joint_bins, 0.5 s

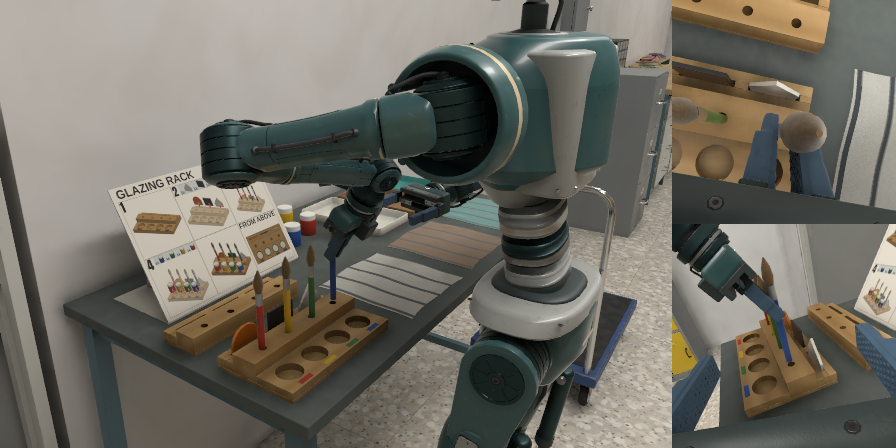R joints 1 63 -42 116 155 -33 63, 329 -112 196, 25 96 -9, 97 -25 0, 110. L joints 79 27 -111 131 36 -88 -67, 356 72 160, 50 1 -87, 1 -100 0, 11. Torso joints 503. Base. Camera -287 925 614, 56 -75 -35, -80 -60 -1

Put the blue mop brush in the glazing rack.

128 128 128 128 128 128 128 255 127 128 127 125 126 131 127 0 128 128 128 128
